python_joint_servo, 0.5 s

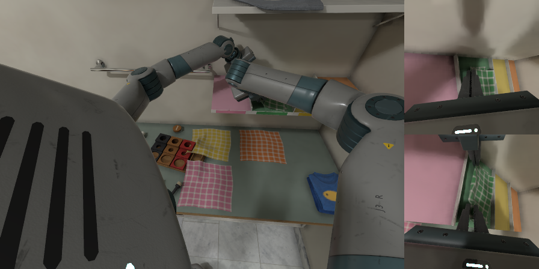R joints 102 -2 -98 78 57 -83 43, 779 106 391, 72 -10 -69, 42 -73 54, 12. L joints 89 29 -76 58 83 -53 66, 941 204 386, 64 -36 -68, 37 -63 68, 2. Torso joints 757. Base. Camera 110 -83 834, 57 43 -71, 58 -82 -3
right.servo_j([1.783, -0.033, -1.711, 1.362, 0.990, -1.453, 0.755])
right.gripper.move(0.012)
left.servo_j([1.545, 0.508, -1.328, 1.006, 1.451, -0.924, 1.154])
left.gripper.move(0.002)
torso.move(0.757)
base.move(0.000, 0.000, 0.000)

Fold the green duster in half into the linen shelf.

right.servo_j([1.768, -0.029, -1.677, 1.337, 1.014, -1.420, 0.743])
right.gripper.move(0.007)
left.servo_j([1.556, 0.503, -1.328, 0.965, 1.460, -0.957, 1.108])
left.gripper.move(0.001)
